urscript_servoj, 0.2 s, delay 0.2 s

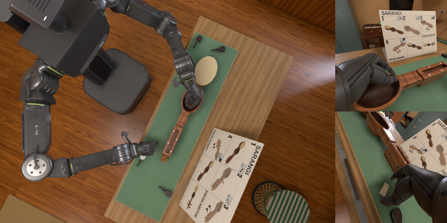R joints 102 57 -122 105 84 -31 13, 527 -205 45, -4 2 -100, 78 63 -2, 36, tips 13 6 104, 13 72 106, 5 37 62, -8 34 55, -18 33 50. L joints 40 24 -33 105 37 -71 65, 588 47 123, 8 -64 -77, -99 -14 0, 0, tips 13 -32 104, 14 -47 105, 5 -37 63, -8 -34 55, -18 -33 50. Torso joints 654. Base. Camera 578 -95 1095, -6 7 -100, 84 55 -1
servoj([1.7800, 0.9893, -2.1352, 1.8399, 1.4734, -0.5407, 0.2255]) # right
rq_move(141) # right
set_thumb([0.013, 0.006, 0.104]) # right
set_index([0.013, 0.072, 0.106]) # right
set_middle([0.005, 0.037, 0.062]) # right
set_ring([-0.008, 0.034, 0.055]) # right
set_little([-0.018, 0.033, 0.050]) # right
servoj([0.7023, 0.4152, -0.5758, 1.8314, 0.6466, -1.2429, 1.1264]) # left
rq_move(255) # left
set_thumb([0.013, -0.032, 0.104]) # left
set_index([0.014, -0.047, 0.105]) # left
set_middle([0.005, -0.037, 0.063]) # left
set_ring([-0.008, -0.034, 0.055]) # left
set_little([-0.018, -0.033, 0.050]) # left
set_torso([0.654])
set_base([0.000, 0.000, 0.0000])

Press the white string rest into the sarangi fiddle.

servoj([1.7553, 0.8921, -2.1501, 2.1342, 0.4802, -1.0102, 0.8413]) # right
set_index([0.013, 0.072, 0.105]) # right
set_middle([0.005, 0.037, 0.063]) # right
set_index([0.013, -0.047, 0.105]) # left
set_base([0.000, 0.000, -0.0001])
